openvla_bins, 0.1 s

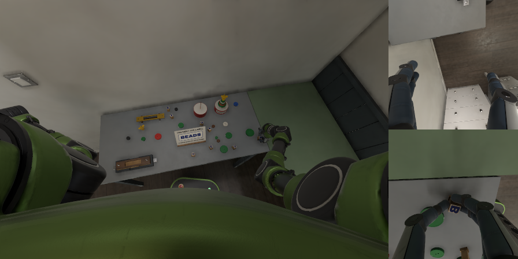R 458 52 1061, 0 39 92, 24 89 -38, 8, tips 0 -15 145, 12 5 145, -12 16 147. L -722 100 789, 0 39 92, -8 92 -39, 126, tips 0 75 145, 12 -74 147, -12 -74 147. Base. Camera 1029, 0 -39 -92

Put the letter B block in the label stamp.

125 122 113 128 125 120 0 128 128 128 128 128 128 128 128 128 128 128 128 128 128 128 255 128 128 128 128 128 128 128 128 128 128 128 128
